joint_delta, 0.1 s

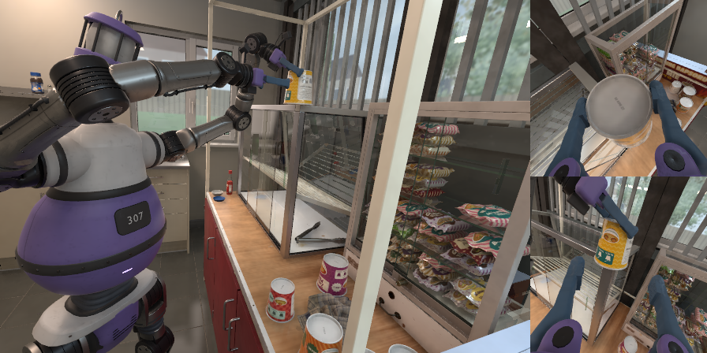R joints 122 -10 -82 66 -94 18 32, 448 316 1520, 31 95 -3, 95 -31 0, 100. L joints 129 58 -62 81 69 -101 -156, 488 473 1573, 85 16 -50, 18 -98 1, 91. Torso joints 328. Camera 803 -479 1427, -40 88 -25, 90 43 8

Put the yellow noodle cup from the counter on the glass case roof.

R501554479581433488587501 L523508461480465502508487 T498
